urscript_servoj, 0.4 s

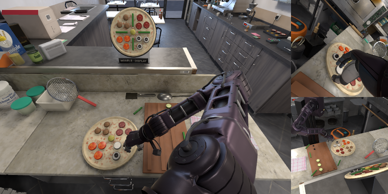R joints 39 86 -84 139 26 -32 38, 297 -206 72, 1 0 -100, 76 65 1, 29, tips 13 19 104, 20 60 106, 5 60 106, -8 34 55, -18 33 49. Torso joints 855. Base. Head -48 44. Camera 104 -65 630, 48 -53 -70, -75 -67 0
servoj([0.6755, 1.4938, -1.4687, 2.4208, 0.4563, -0.5606, 0.6672])
rq_move(163)
set_thumb([0.013, 0.019, 0.104])
set_index([0.020, 0.060, 0.106])
set_middle([0.005, 0.060, 0.106])
set_ring([-0.008, 0.034, 0.055])
set_little([-0.018, 0.033, 0.049])
set_torso([0.855])
set_base([0.000, 0.000, 0.0000])
set_head([-0.8432, 0.7750])

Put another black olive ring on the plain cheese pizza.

servoj([0.6462, 1.8056, -1.6863, 2.3860, 0.1346, -0.1796, 0.8146])
set_index([0.020, 0.061, 0.106])
set_ring([-0.008, 0.033, 0.056])
set_base([0.000, 0.000, 0.0002])
